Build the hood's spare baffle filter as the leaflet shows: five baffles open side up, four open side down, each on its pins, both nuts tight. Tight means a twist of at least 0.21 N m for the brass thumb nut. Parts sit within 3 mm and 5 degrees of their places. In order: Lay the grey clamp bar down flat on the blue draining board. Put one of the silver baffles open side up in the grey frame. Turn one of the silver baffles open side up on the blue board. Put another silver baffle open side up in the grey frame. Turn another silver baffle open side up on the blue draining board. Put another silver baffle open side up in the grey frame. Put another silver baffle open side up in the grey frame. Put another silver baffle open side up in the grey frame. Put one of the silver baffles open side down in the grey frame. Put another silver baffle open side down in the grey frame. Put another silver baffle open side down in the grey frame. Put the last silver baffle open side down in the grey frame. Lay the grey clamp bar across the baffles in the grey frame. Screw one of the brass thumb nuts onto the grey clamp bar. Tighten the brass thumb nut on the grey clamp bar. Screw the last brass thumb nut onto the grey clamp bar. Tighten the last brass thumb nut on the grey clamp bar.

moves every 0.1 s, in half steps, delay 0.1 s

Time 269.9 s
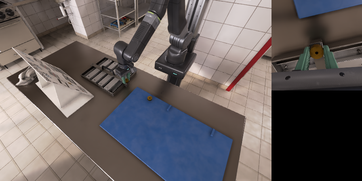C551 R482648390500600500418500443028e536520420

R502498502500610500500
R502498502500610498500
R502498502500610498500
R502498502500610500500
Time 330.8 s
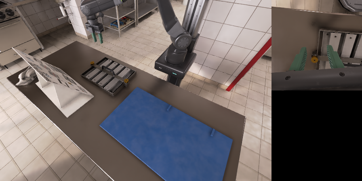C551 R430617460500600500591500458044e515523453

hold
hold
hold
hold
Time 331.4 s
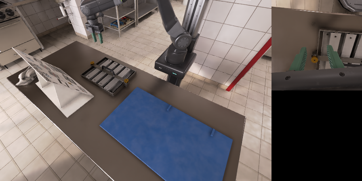C551 R430617460500600500591500458044e515523453

done
